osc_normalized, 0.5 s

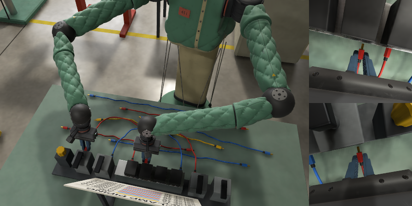R 909 -229 918, 25 6 -97, 22 -98 0, 13. L 847 56 917, 25 6 -97, 22 -98 0, 13. Base. Camera 1284 293 1991, -55 -25 -79, -41 91 0

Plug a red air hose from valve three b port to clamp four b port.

[0.048, 0.015, -0.001, 0.000, 0.000, 0.000, 0.99, 0.051, 0.013, -0.003, 0.000, 0.000, 0.000, 1.00, 0.000, 0.000, 0.000]
